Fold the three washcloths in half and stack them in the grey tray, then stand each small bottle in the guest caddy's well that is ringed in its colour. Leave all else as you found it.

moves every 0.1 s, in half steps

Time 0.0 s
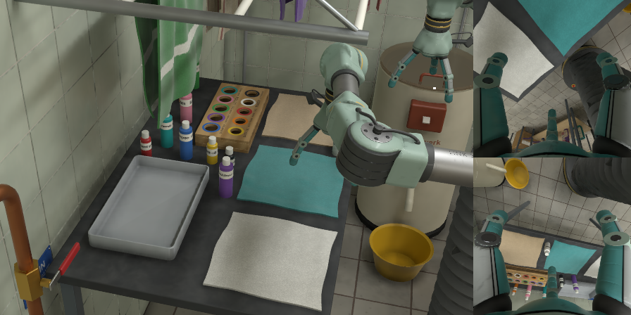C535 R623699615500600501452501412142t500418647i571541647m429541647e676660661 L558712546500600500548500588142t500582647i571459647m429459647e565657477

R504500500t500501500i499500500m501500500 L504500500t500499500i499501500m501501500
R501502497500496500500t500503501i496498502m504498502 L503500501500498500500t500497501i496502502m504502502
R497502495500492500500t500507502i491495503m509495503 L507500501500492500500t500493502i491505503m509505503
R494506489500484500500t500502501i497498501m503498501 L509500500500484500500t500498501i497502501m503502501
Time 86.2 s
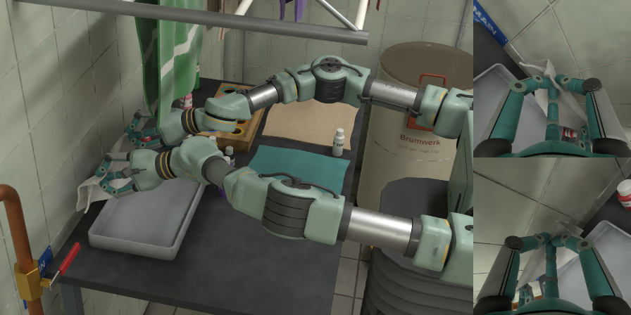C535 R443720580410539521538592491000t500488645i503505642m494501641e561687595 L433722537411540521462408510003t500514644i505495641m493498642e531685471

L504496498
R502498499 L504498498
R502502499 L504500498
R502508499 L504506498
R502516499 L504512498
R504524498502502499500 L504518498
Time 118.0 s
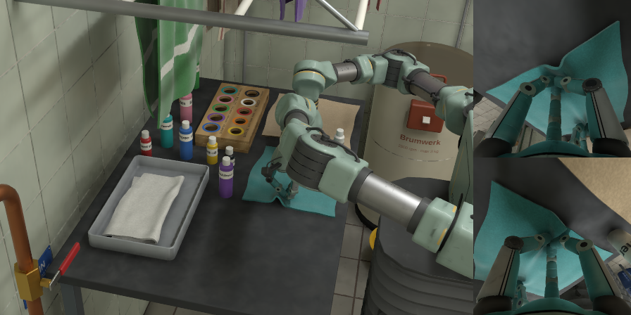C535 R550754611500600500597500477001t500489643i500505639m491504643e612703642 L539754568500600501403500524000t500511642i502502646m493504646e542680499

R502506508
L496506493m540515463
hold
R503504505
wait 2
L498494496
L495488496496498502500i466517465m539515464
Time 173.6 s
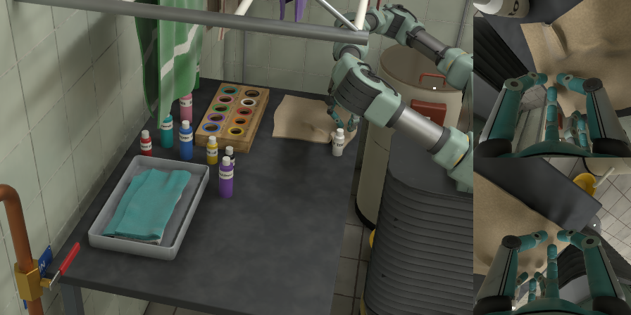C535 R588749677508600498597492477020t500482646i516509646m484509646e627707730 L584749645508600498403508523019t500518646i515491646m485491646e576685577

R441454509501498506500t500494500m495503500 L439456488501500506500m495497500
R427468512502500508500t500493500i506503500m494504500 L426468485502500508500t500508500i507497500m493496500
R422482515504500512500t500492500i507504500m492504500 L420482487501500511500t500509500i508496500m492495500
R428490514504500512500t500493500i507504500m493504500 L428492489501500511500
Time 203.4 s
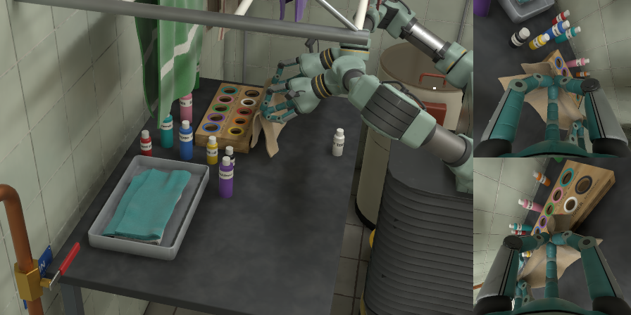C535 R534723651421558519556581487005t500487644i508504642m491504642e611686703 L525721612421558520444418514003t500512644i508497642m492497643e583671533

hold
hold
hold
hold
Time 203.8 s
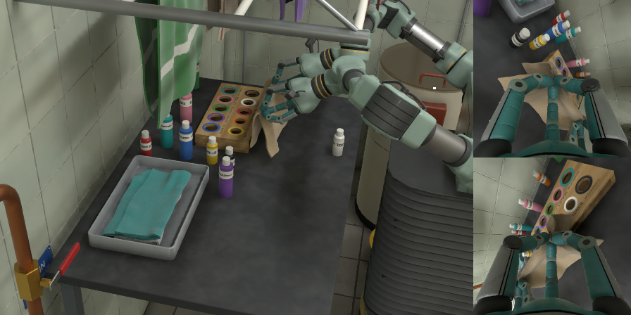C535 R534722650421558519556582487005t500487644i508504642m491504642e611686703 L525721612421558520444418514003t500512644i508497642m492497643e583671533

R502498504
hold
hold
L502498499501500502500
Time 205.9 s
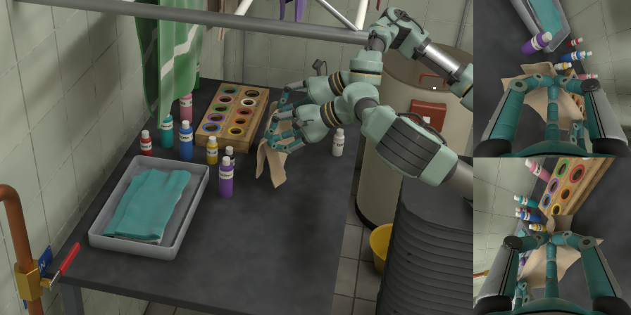C535 R537723619421558519556581486005t500487644i508504642m491504642e613686667 L527721580420557519445418514003t500512644i508497642m492497642e585671497

B500546502
B501554502
R500496500 B501560502
B501564502
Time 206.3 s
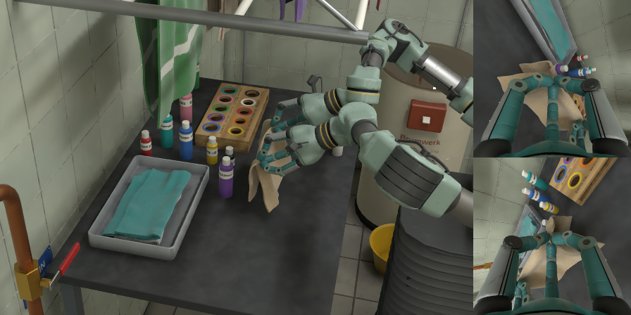C535 R530723593421558519556582487005t500487644i508504642m491504642e606686645 L521721554420557519444418513003t500512644i508497642m492497642e580671475

L503496501 B500566502
B500565502
B501561502
B501555502
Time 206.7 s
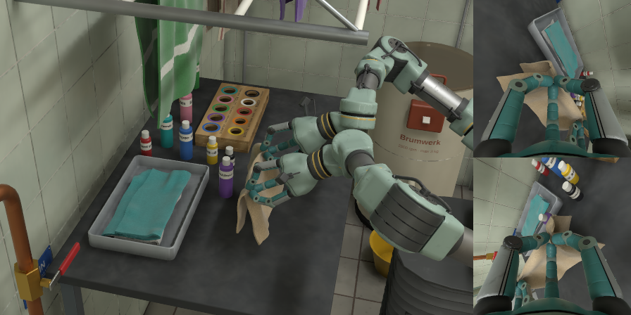C535 R524722565421558519556582488005t500487644i508504642m491504642e599686618 L515721526420557519444418512003t500512644i508497642m492497642e574671448

B500547502
B500538502
B500526501
B500513500
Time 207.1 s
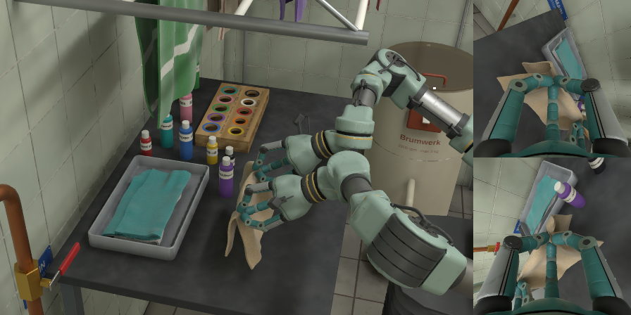C535 R519722548421558518557582488005t500487644i508504642m491504642e595686602 L510721509420557519444418512003t500512644i508497642m492497642e570671431

B505505500
B516503500
B529504500
B537507501
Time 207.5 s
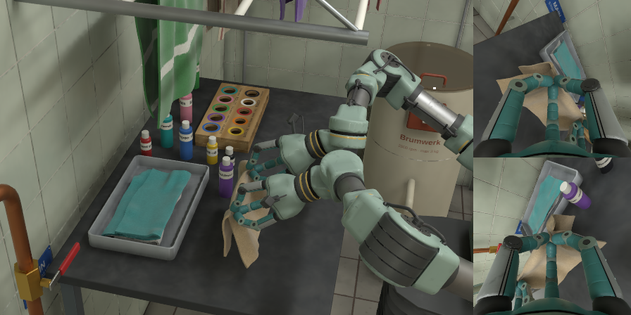C535 R516722548420557518556582488005t500487644i508504642m491504642e588686601 L507720509420556518445417512003t500512644i508497642m492497642e563672431

B539508501
B533506500
B521503500
hold
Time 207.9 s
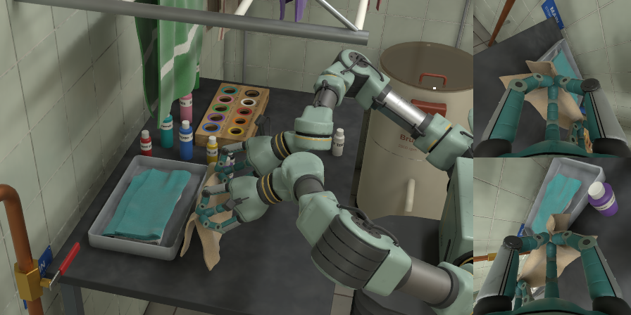C535 R498723548421558518557581488005t500487644i508504642m491504642e574686601 L489722509420557518444418512003t500512644i508497642m492497642e550671431

hold
hold
hold
hold
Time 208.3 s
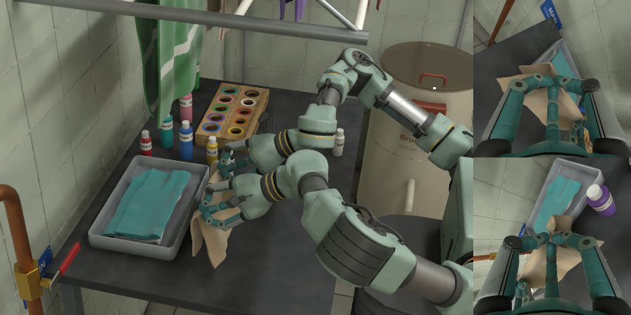C535 R499722548420558518556582488005t500487644i508504642m491504642e574686602 L491721509420557518445418512003t500512644i508497642m492497642e550671431

hold
hold
hold
hold
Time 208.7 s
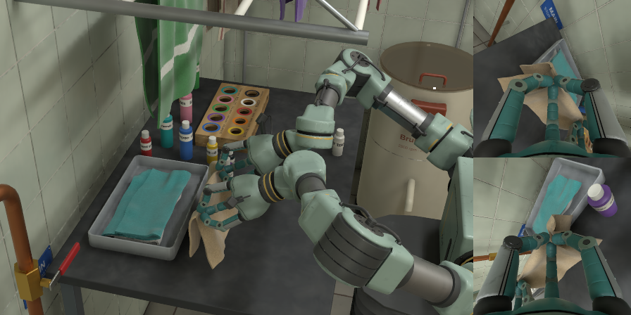C535 R499722548420558518557582488005t500487644i508504642m491504642e574686601 L490721509420557518444418512003t500512644i508497642m492497642e550671431

L500498500
hold
hold
hold
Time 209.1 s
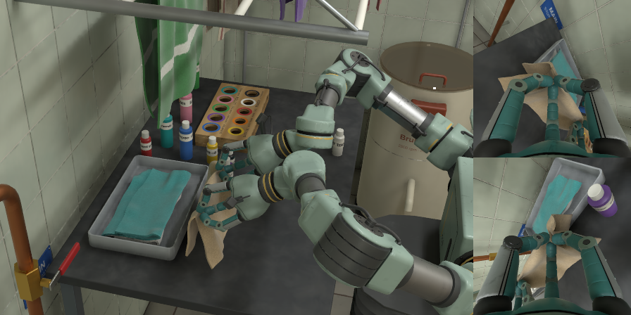C535 R499722548420558518557582488005t500487644i508504642m491504642e574686602 L490721509420557518444418512003t500512644i508497642m492497642e550671431

hold
hold
hold
hold
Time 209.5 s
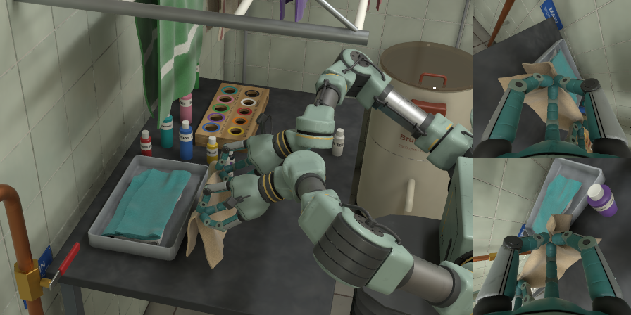C535 R499722548420558518557582488005t500487644i508504642m491504642e574686602 L490721509420557518444418512003t500512644i508497642m492497642e550671431

hold
hold
hold
hold
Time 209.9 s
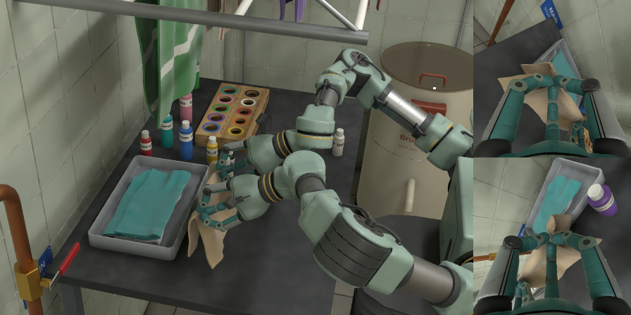C535 R499722548420558518557582488005t500487644i508504642m491504642e574686602 L490721509420557518444418512003t500512644i508497642m492497642e550671431

hold
hold
hold
hold
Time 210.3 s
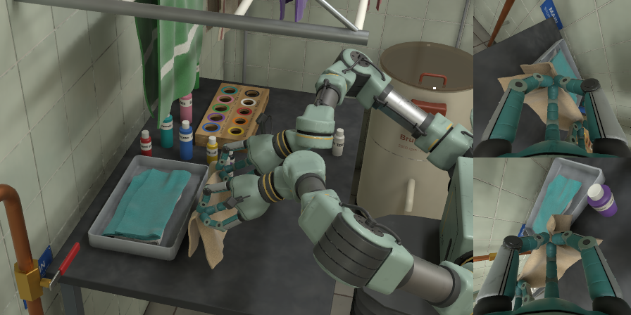C535 R499722548420558518557582488005t500487644i508504642m491504642e574686602 L490721509420557518444418512003t500512644i508497642m492497642e550671431

hold
hold
hold
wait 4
R497492504 L499492503
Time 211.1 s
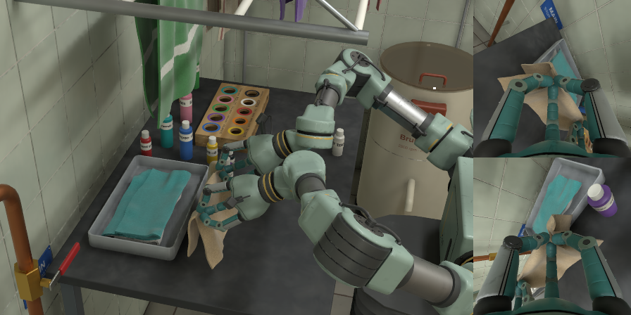C535 R499722548420558518557582488005t500487644i508504642m491504642e574686602 L490721509420557518444418512003t500512644i508497642m492497642e550671431

R492484507499500498500 L492486507499500498500
R482472512 L482474512
R475460516498502496500 L473464517500502496500
R464454522498502496500 L463460524499502494500
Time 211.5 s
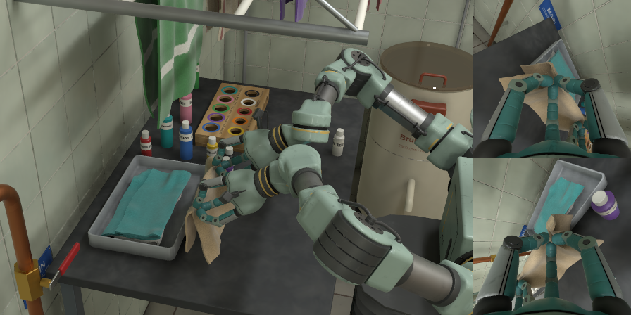C535 R496719550421559518558581487005t500487644i508504642m491504642e575685602 L487718511421558518443419512003t500512644i508497642m492497642e550671433

R458452527498502496500 L457460530499502494500
R452464533500502500500 L451468536499502498500
R448476538500502504500 L446478538499502503500
R447488540501500511500 L445488541501502511500
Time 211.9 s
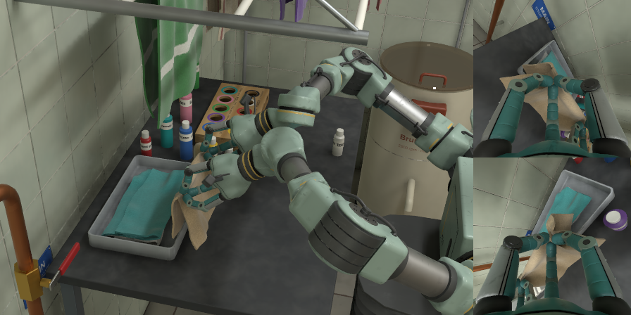C535 R489714554422560518558580486005t500487644i508504642m491504642e574685601 L480713516422560518442420514003t500512644i508497642m492497643e548671438

R446494543504500516500 L444494544504500516500
R448496546504500520500 L447498545504500520500
R446500547505500522500 L448500546505500522500
R445500546505500522500e493530513 L447500545505500522500
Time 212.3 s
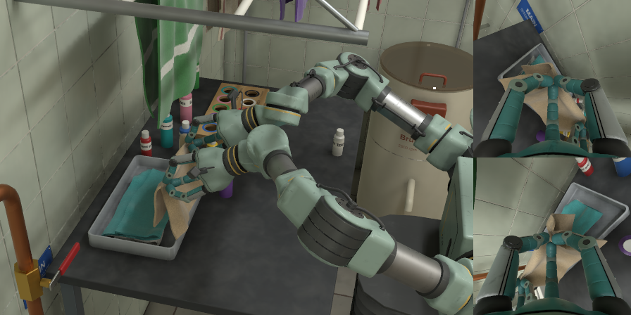C535 R480713561417552519551585488005t500487644i508504642m491504642e574689603 L470713523417553519449415512003t500512644i508497642m492497642e544675446

R444502544505500522500e495522507 L444500544505500522500
R443498542504500520500 L442500540505500522500
R441500539505500518500 L440500537506500519500e480536552
R438500536504500516500 L438500533504500516500
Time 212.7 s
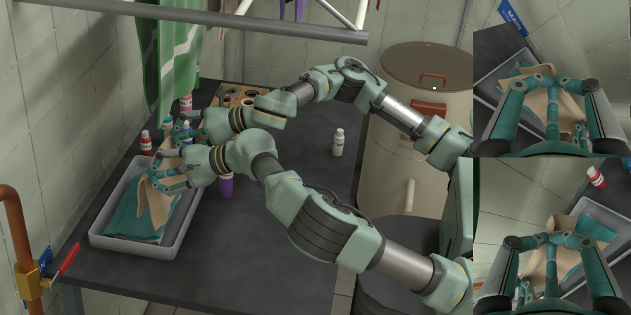C535 R470713568412542521541591490005t500487644i508504642m491503642e573693605 L461713530412542521459409510003t500512644i508498642m492497642e541680453

R438502532502500512500 L438502532504500512500
R437502530501500511500 L437502530503500510500
R437502530503500510500 L436504528502500508500
R435502526503500510500 L436504528502500508500
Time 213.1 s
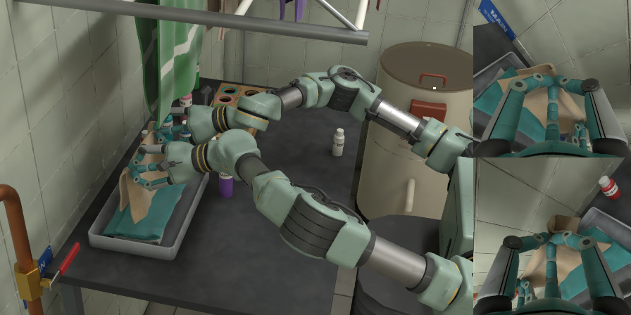C535 R459714573409537521536593491005t500487644i508504642m491503642e570698602 L450714535410537521464407508003t500512644i508498642m492497642e539686461

R434504525503500510500 L435504526502500508500
R437504523502500508500 L437504523503500510500
R442504518502500508500 L442504518
R454504516 L452504512502500508500
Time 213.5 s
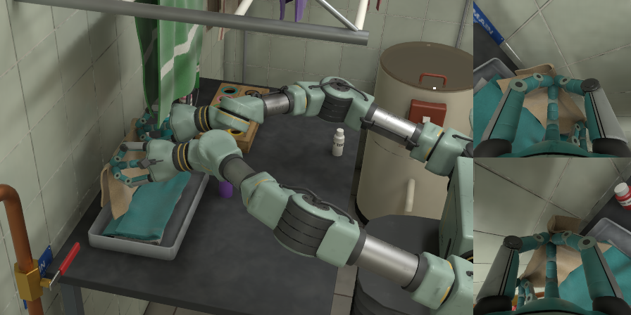C535 R449715577408533522532594492005t500487644i508504642m491503642e565703597 L440715539408533522467406507003t500512644i508498642m492497642e537693470

R466502509 L465502507
R482500505500500504500 L481500503
hold
R500496500
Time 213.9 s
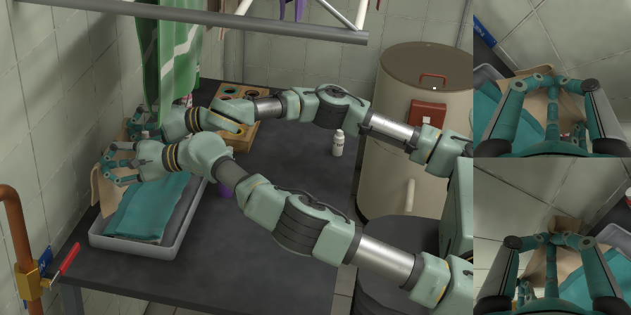C535 R444715579407531522530595493005t500487644i508504642m491503642e563705594 L435715540408531522469405507003t500512644i508498642m492497642e537697475

hold
hold
hold
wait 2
R503496496
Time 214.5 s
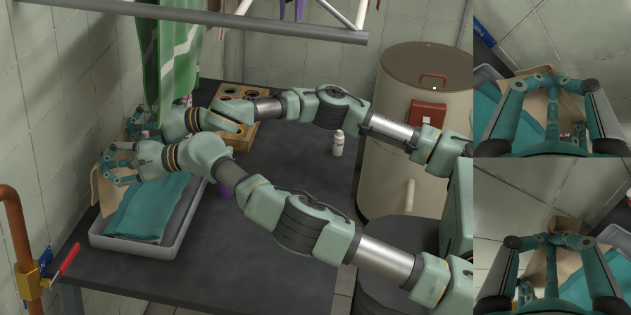C535 R444715579407530522530595493005t500487644i508504642m491503642e563705594 L435715540407531522470405507003t500512644i508498642m492497642e537698475

hold
hold
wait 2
R500500500 L501500497
R497504499e495496487 L497502499
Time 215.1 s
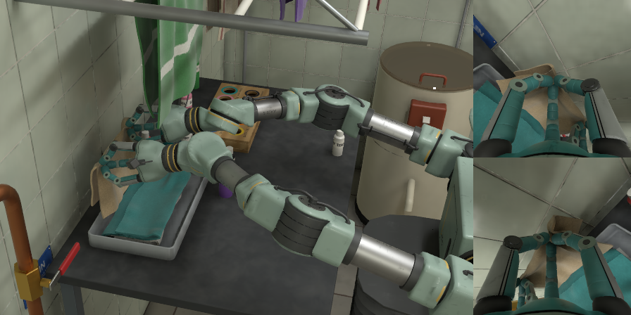C535 R444715579407530522530595493005t500487644i508504642m491503642e563705593 L435715540407531522470405507003t500512644i508498642m492497642e537698475

R491510500 L491510500
R489514501 L488516499
R488522499 L488522499498502501500
R491528500501500497500 L490526499
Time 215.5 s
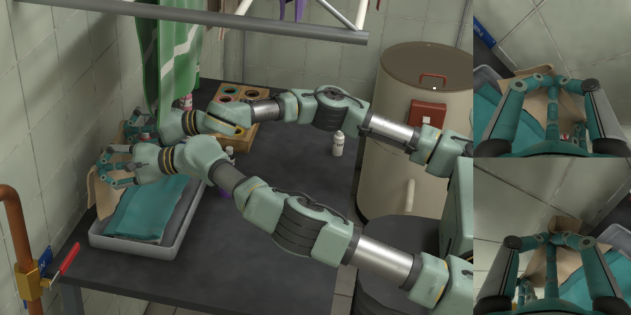C535 R442718579407531522530595493005t500487644i508504642m491503642e562706592 L432718540408531522470405507003t500512644i508498642m492497642e536700477

R499526498500500496500 L501526497498502496500
R512524496500500491500 L513522495499500494500
R524518494499500489500 L523518492497500490500
R530514493498502488500 L531514490497500490500
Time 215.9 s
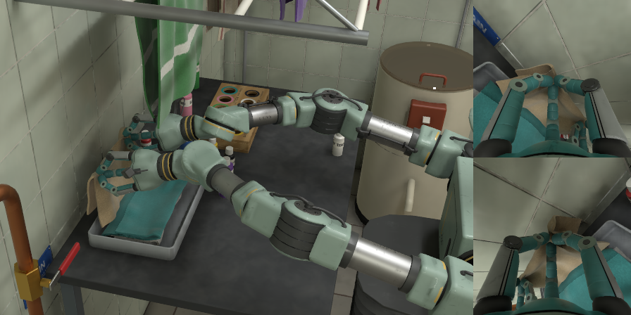C535 R442722578409534522533594492005t500487644i508504642m491503642e562707592 L433722540409534522467406508003t500512644i508498642m492497642e536701476

R535510493496500488500 L535510490498500488500
R535508493497500486500 L535508490497500486500
R536508492496500484500 L536510492496500484500
R535508490496500484500 L535510490496500484500
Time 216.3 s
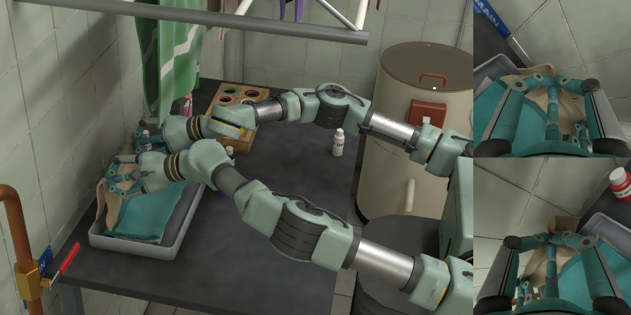C535 R447725577411541521540591491005t500487644i508504642m491504642e564704595 L438725539411541521460409510003t500512644i508498642m492497642e536698472

R535510490495500482500 L537508489495500482500
R535510490495500482500 L535508490497500481500
R535510490497500481500 L536512492496500480500
R535512493496500480500 L534514491496500480500
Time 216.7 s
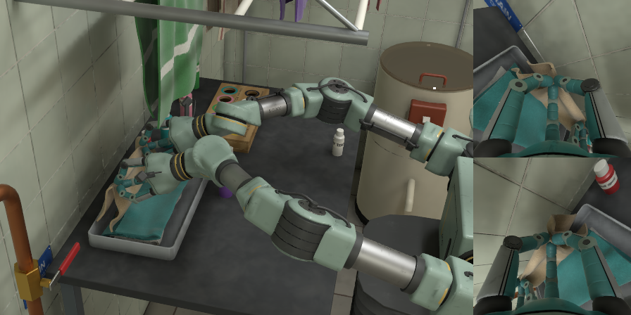C535 R453727576416550520548587488005t500487644i508504642m491504642e565702596 L443727538416550520452413512003t500512644i508498642m492497643e536695469

R532514492496500480500 L532516492494500481500
R530518493496500480500 L529518491494500481500
R528520494496500480500 L529520491494500481500
R528520494496500480500 L527520492496500480500
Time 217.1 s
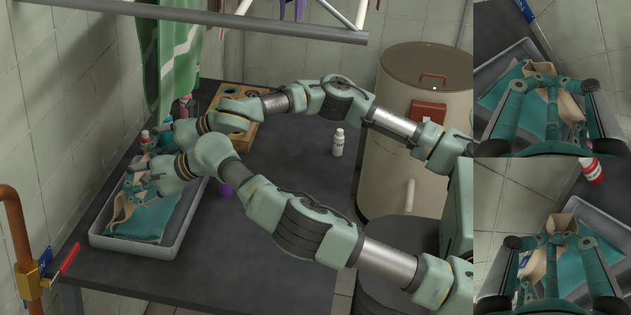C535 R457730575422559519558581487005t500487644i508504642m491504642e566700597 L448730536421559519443419514003t500511644i508497642m492497643e536694468

R527520495496500480500 L527520492496500480500
R526518493494500481500 L526520493496500480500m528515476
R524518494494500481500 L524520494496500480500
R523518492496500480500 L524518494496500480500
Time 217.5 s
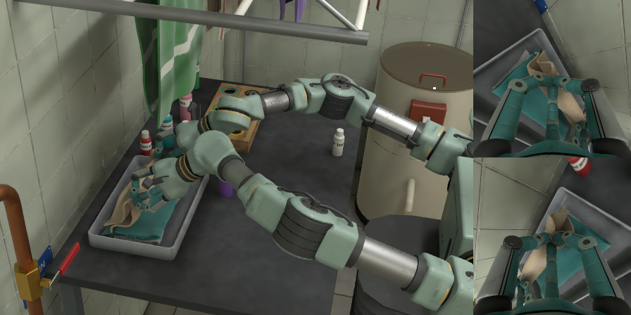C535 R461734574429568517566573484005t500487644i508504642m491504643e566699597 L452734535429568517434427516003t500511644i508497642m492497643e537694469

R521520493496500480500 L522520495496500480500
R521520493496500480500 L522520495494500481500
R522520495496500480500 L522520495494500481500
R522520495495500478500 L521518493494500481500
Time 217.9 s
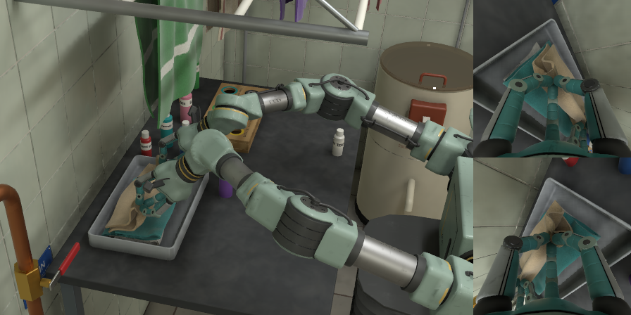C535 R465738573437576515574565483005t500488644i508504642m491504643e565699595 L455738535436576515426435518003t500511644i508497642m492497643e537694470

R522520495495500478500 L521520493496500480500
R521520493496500480500 L522520495496500480500
R522520495496502480500 L522520495496500480500
R521518493494502481500 L521518493496500480500
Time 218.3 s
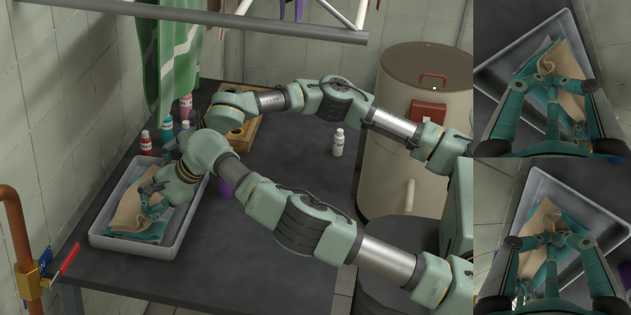C535 R468742572446583513581556481005t500488644i508504642m491504643e564699593 L458742534445583513420444520003t500511644i508497643m492497643e537695472

R520516496494500481500t500524485 L521516493496500480500
R519512494496500480500 L521512493494500481500
R519508497496500480500m528485477 L519510494494500481500
R518504495496500480500 L519506494494500481500
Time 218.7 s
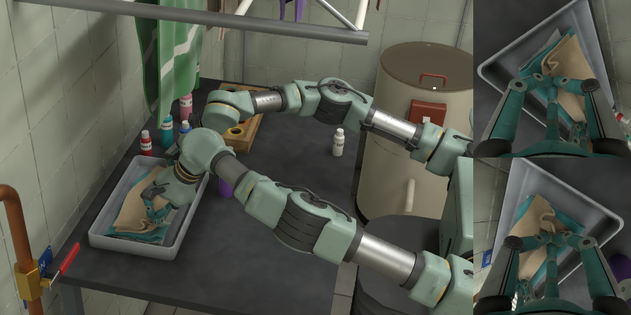C535 R471745572455589511586546479005t500488644i508505642m491504643e563699590 L461744533455589511414453521003t500511644i508497643m492497643e537696476

R518502495497500481500 L518504495496500480500
R516502496495500482500 L519502497497500481500
R514500497497500486500 L514502497497500486500
R512498496497500490500i473485477 L512500498497500490500
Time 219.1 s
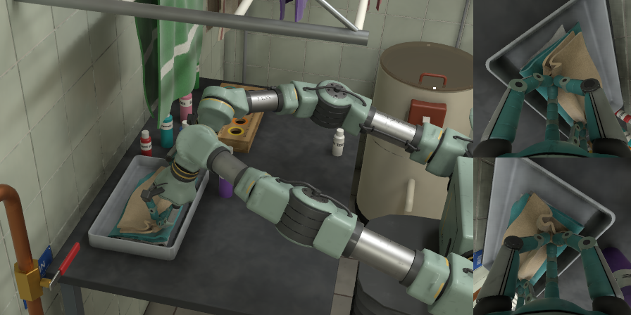C535 R473745571464593509591537478005t500488644i508505642m491504643e562699586 L464745533464593509410463522003t500511644i508497643m492497643e539698482

R508498498499500494500
L508498498498500496500
L507498496
hold
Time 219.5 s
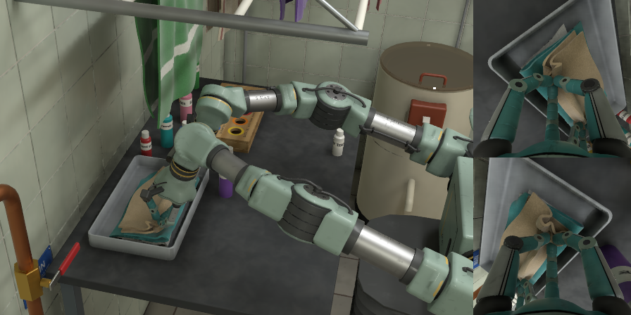C535 R474745571467594508591534478005t500488644i508505642m491504643e561699584 L464745533466594508409466522003t500511644i508497643m492497643e540699485

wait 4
R504498500
hold
hold
hold
Rt500522486i476486480m526486479 Li472514477m528515476
Rt500517490i481489486m521489485 Lt500483490i479510485m521511484
Rt500515492i483490489m518490488 Lt500497498i495501497m505502497
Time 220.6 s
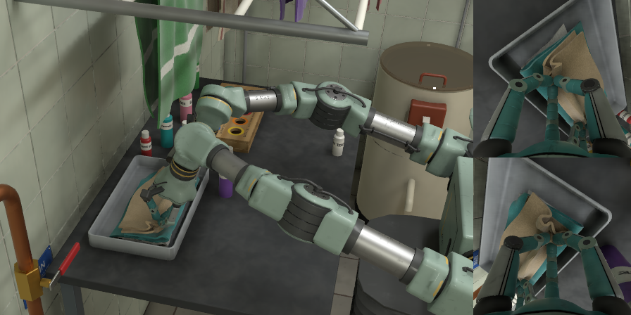C535 R474745571467594508591534478005t500488644i508505643m491505643e561699584 L464745533467594507409466522003t500511644i508497643m492496643e540699485

Rt500510495i488493493m513493492 Lt500507502i507494503m493495503
Rt500501500i499500500m502500499 Lt500509503i509493504m491493504
Rt500494502i507504503m494505503 Lt500509503i510492504m490493504
R504498498t500493502i509505503m492505503 Lt500504502i505496502m492494503
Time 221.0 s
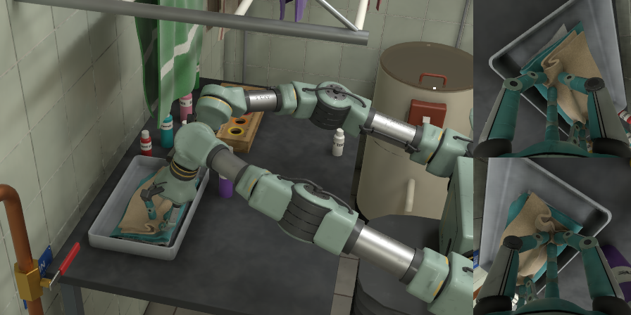C535 R474745571467594508591534478012t500484646i511507645m488507645e561699584 L464745533467594507409466522024t500521647i517490647m483491647e540699485

Rt500493502i509505503m492505503 Lt500500501i501499500m494496501
Rt500495501i509505503m493504502 Lt500502500i502499500m494496501
Ri507504502m493504501 Lm495497500
Ri506503501 Lm496497500
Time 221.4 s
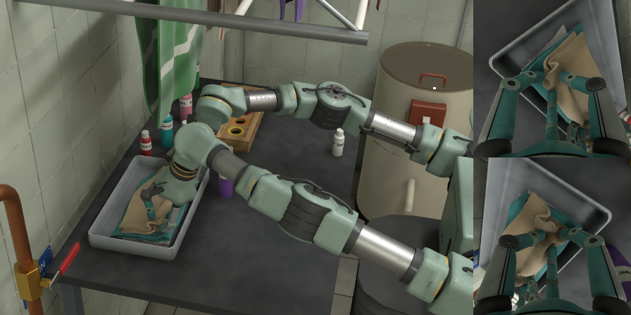C535 R474745571467594508591534478029t500478647i520512647m481511647e561699584 L464745533467594507409466522031t500522647i519489647m478487647e540699485

Rm495503500
Rt500498500i504502500m496503501 Lt500501500i502499500m498498500
hold
Lt500501500m499499500
R506492499i502501500m498501500 L507494496501500502500
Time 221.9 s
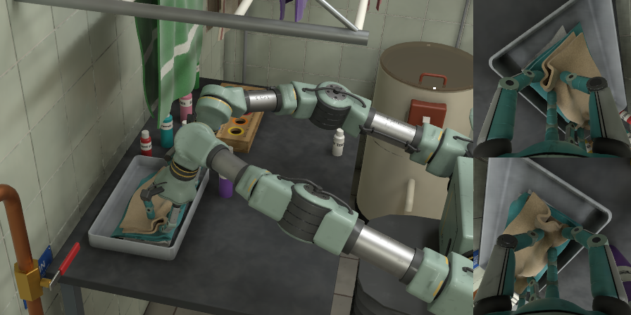C535 R474745571467594508591534478035t500476647i523513647m477514647e561699584 L464745533467594507409466522034t500524647i521488647m477486647e540699485

R508486498499500503500t500499500 L511486494502500504500t500502500i501500500
R514474497501500506500 L515474494503498505500m500501500
R518462495501500511500i501500500m499500500 L520464491504498507500
R521452493502500512500i499499500m501499500 L523456492506498511500m501501500
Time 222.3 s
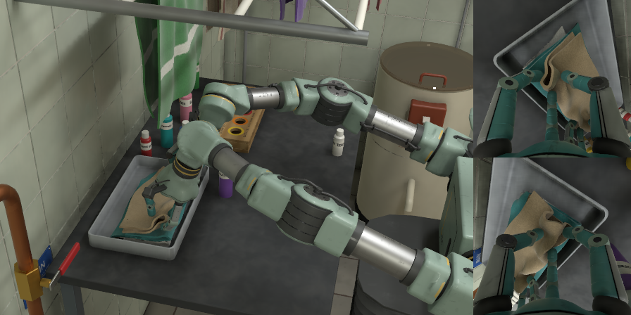C535 R475743571465593508591536478037t500476647i524514647m476514647e563697587 L466743532464593508409464522036t500525647i521488647m476487647e539695480

R524448494503500514500i498499500m502498500 L525448491505500513500m502501500
R526446493503500514500 L527446492504500516500
R526446493504500516500i498499500 L527446492504500516500
R527446495503500514500 L527446492503500514500
